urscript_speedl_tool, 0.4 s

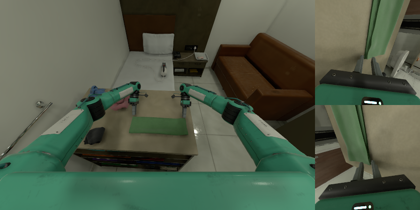R 203 673 453, -4 72 -69, 4 69 72, 24. L -182 673 476, -4 72 -69, -5 -69 -72, 24. Base. Head 0 50. Camera 1505, 0 77 64, 100 0 0

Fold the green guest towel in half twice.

speedl(in_tool([-0.001, -0.048, -0.058, -0.52, 0.01, -0.01]), a=5) # right
rq_move(162) # right
speedl(in_tool([0.000, 0.051, -0.059, 0.52, 0.00, -0.02]), a=5) # left
rq_move(163) # left
set_base([0.000, 0.000, 0.000])
set_head([0.00, 0.00])
